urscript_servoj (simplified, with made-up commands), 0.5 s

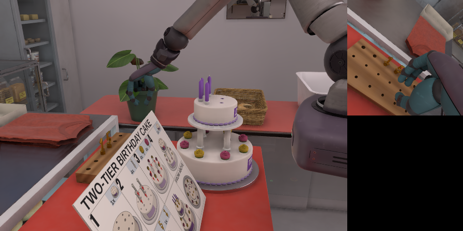R joints 29 46 17 88 34 21 -68, 650 -95 230, 2 2 -100, 94 33 2, 17, tips 16 31 123, 23 63 125, 6 64 124, -10 40 65, -21 39 59. Torso joints 866. Base. Camera 107 727 539, 43 -83 -35, -89 -45 -2
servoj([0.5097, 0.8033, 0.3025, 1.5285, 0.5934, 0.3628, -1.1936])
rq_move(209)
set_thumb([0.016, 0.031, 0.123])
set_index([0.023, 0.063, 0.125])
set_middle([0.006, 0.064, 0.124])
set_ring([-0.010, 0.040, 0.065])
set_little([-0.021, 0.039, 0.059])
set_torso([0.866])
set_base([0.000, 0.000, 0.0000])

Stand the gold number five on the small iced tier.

servoj([0.2003, 1.1786, 0.0054, 1.0118, 0.6057, 0.4081, -0.8842])
rq_move(194)
set_thumb([0.015, 0.027, 0.124])
set_index([0.024, 0.066, 0.125])
set_middle([0.006, 0.066, 0.125])
set_little([-0.021, 0.039, 0.060])
